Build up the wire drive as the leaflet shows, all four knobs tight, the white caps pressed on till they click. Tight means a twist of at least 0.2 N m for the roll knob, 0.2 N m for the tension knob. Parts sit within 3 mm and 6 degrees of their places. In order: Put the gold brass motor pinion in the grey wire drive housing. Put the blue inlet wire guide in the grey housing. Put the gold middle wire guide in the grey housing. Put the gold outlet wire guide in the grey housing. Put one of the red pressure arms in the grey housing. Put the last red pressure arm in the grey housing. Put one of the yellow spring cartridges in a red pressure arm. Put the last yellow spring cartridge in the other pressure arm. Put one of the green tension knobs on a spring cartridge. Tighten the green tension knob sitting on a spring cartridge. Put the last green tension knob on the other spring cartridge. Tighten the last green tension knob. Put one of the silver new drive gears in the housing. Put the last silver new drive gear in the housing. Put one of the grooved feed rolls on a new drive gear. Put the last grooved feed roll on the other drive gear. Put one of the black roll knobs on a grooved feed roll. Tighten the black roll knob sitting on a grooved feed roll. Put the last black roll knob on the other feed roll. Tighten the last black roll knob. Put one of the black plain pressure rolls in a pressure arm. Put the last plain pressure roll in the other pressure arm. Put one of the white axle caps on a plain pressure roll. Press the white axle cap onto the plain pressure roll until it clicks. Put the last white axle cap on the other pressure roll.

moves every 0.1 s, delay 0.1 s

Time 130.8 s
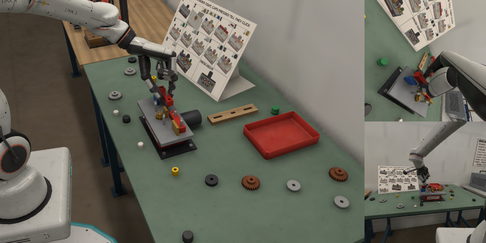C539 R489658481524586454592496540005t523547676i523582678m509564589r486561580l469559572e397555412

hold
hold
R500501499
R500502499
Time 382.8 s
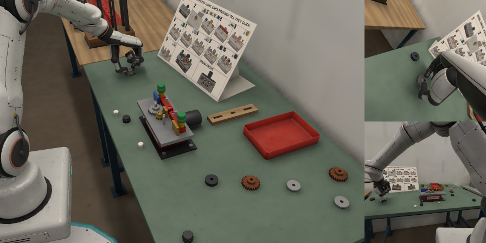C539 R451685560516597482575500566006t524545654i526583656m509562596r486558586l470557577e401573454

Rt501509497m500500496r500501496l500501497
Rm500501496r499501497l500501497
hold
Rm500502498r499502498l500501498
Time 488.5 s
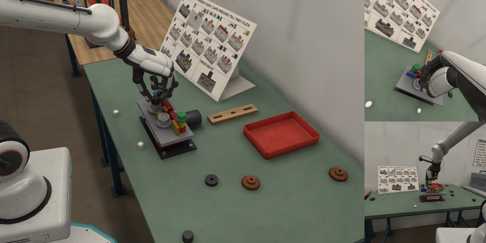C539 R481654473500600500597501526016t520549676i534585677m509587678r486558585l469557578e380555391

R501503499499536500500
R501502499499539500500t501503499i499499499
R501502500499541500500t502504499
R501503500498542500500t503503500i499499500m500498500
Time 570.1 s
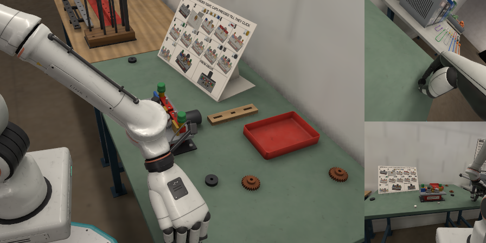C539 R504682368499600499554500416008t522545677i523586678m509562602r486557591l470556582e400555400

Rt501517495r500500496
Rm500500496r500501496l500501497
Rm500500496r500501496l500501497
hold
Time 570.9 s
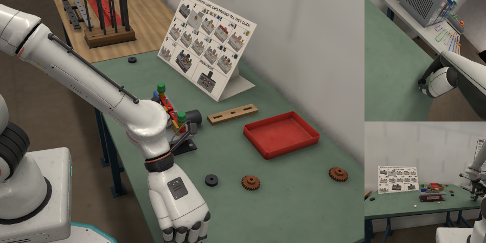C539 R504682368499600499554500416008t521545676i522585678m509563593r486559582l469559574e400555400

hold
hold
R500499500
R500497500
R500496500
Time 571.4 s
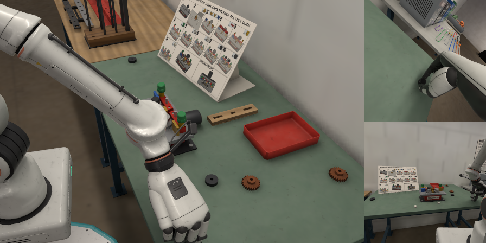C539 R504682368499600499554500416008t521545676i522586678m509564589r485560580l469560572e400555400

R500495500
R500494500
R499493499
hold
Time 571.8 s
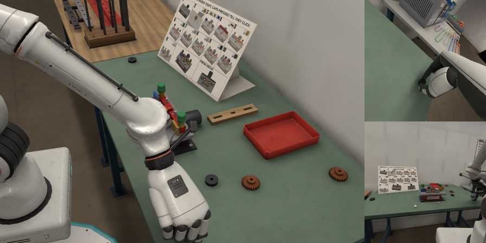C539 R504680368499600499554500416008t521545676i522586678m509564589r485560580l469560572e398555400

R500498500
hold
hold
R499494504500498500500
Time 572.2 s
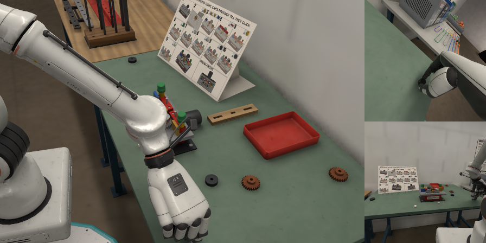C539 R504679368499600499554500416008t521545676i522586678m509564589r485560580l469560572e398555400

R498487509500495500500
R497478515500493500500
R495472520500491500500
R494467526500488500500
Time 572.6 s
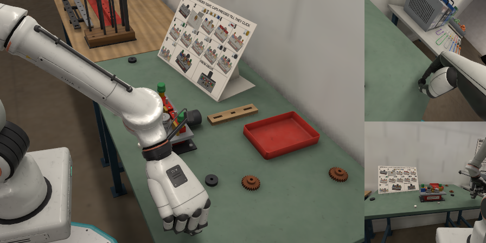C539 R504673371499600499559500419008t521545676i522586678m509564589r485560580l469560572e392554401

R493466530501486501500
R492472531501485501500
R491481532501484501500
R491486533501484501500
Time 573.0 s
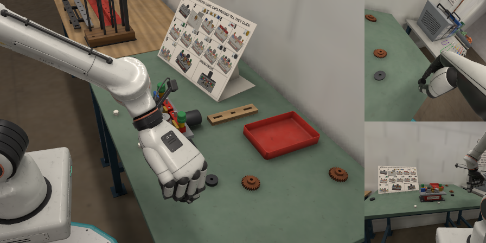C539 R501660384499600498574499432008t521545676i522585678m509564589r485560580l469560572e377555401

R492487534502483500500
R493487533502483500500
R492487532501484501500
R492487532501484501500
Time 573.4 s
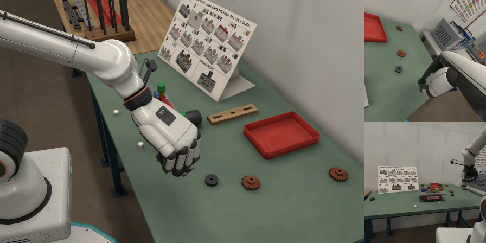C539 R498654398500600498588499453008t521545676i522585678m509564589r485560580l469560572e368557398

R492487532502483501500
R492487532502483501500
R493487532502483500500
R493488533502484500500t502517495r500501499
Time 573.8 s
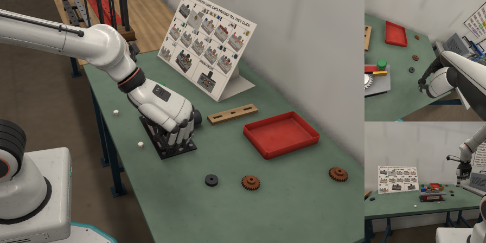C539 R495648413500600497597500476008t521545676i522585678m509564589r485560580l469560572e363559395

R493488533501484501500
R493490532501483501500
R494492530502483500500
R496496527502484500500
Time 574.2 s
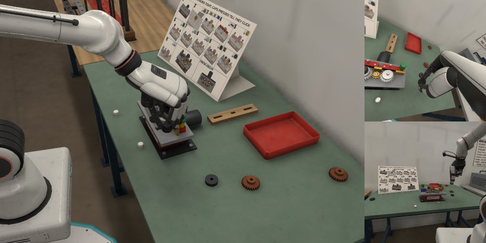C539 R492643427500600497600500500008t522545676i522585678m509564589r486561579l469560572e361560391

R498499524502484501500
R498502522502484501500
R499503522502483500500
R499503522501483500500
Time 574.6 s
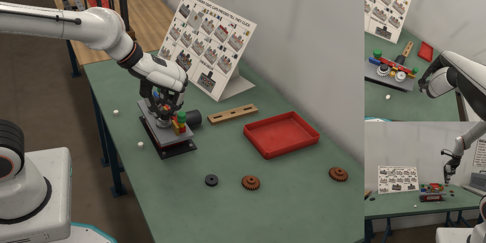C539 R490642438500600498597500524008t522545676i522585678m509564589r486561579l469560572e363559391

R498502521501484500500
R498502521502484500500
R498503521502484500500
R498506519501484501500
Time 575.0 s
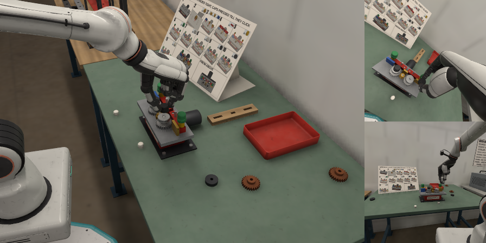C539 R489643448501600498588500548008t522545676i522585678m509564589r486561579l469560572e367558392

R498510517501484501500
R498516512502486500500
R498519506502488500500
R499516503501491500500
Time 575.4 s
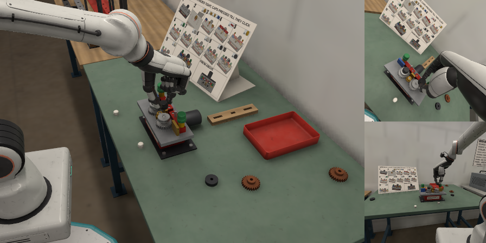C539 R488648456501600498574501567008t522545676i522585678m509564589r486561579l469560572e374556395

R500511502501495500500
hold
hold
R500500499
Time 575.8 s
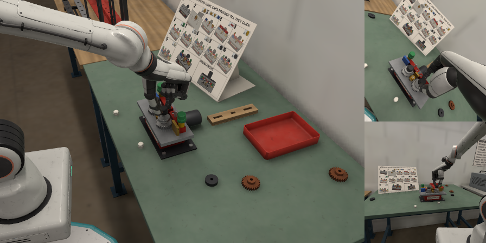C539 R488653457501600499568500574008t522545676i522585678m509564589r486561579l469560572e377555396

hold
hold
R499500499
R499501498
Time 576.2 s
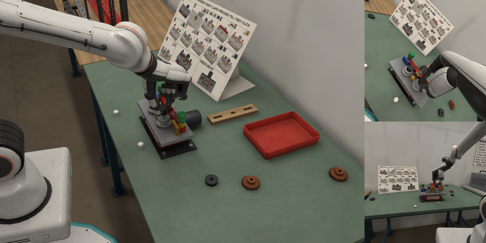C539 R488653457501600499568500574008t522545676i522585678m509564589r486561579l469560572e377555396

R500501498
R500501498
hold
hold
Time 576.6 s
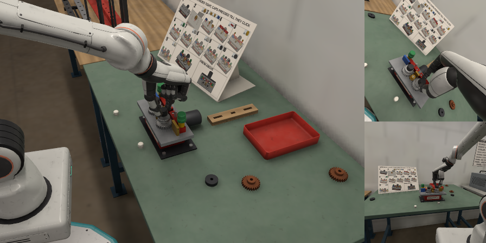C539 R488654456501600499568500574008t522545676i522585678m509564589r486561579l469560572e377555396

hold
R501500500
hold
R500501499
hold
R500501499
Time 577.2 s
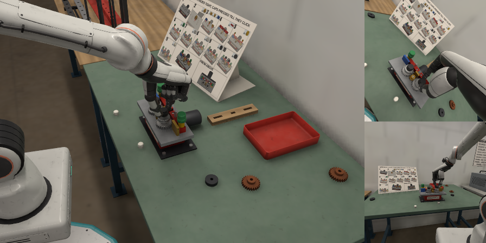C539 R488654456501600499568500574008t522545676i522585678m509564589r486561579l469560572e377555396

R500501500
R500501500
hold
R500501499
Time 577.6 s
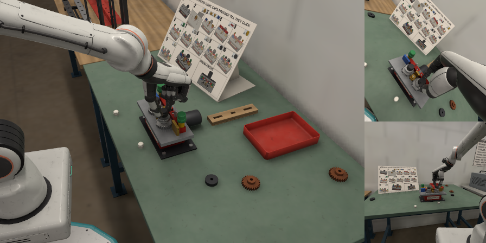C539 R488655456501600499568500574008t522545676i522585678m509564589r486561579l469560572e377555397

hold
hold
R500501499500504500500t503516495i502486495
R499501499500509500500t503515496i502487496
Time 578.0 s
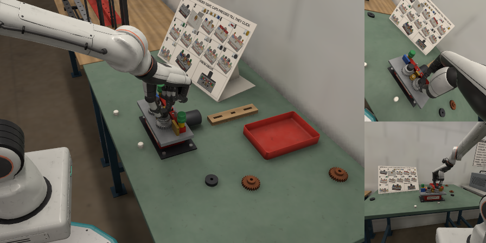C539 R488655456501600499568500573008t522545676i522585678m509564589r486561579l469560572e377555397

R499500499500513501500t502515496
R499500499500517501500t502514496i502488496
R499501499499518500500
R499501500499518500500t501513496
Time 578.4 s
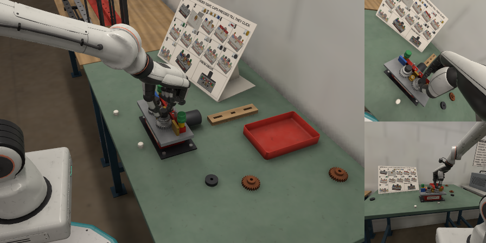C539 R488655456500600500580500559008t522545676i522586678m509564589r486561579l469560572e375556395

R499500500499518500500i501488497
R499500499499518500500
R499501499499518500500
R499501499499518500500
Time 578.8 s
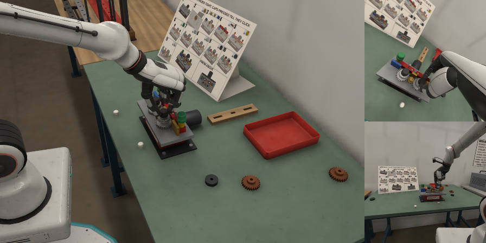C539 R488655456500600499594500535008t522546676i522586678m509564589r486561579l469560572e374556392

R499501499499518500500
R499500499499519500500
R500500499499519500500
R500501500499518500500
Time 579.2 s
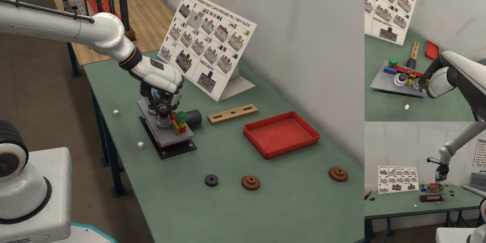C539 R488655456500600499600500508008t522546676i522587678m509564589r486561579l469560572e376556390

R499501500499518500500
R499500499500519501500
R500500499500519501500
R500500499499518501500
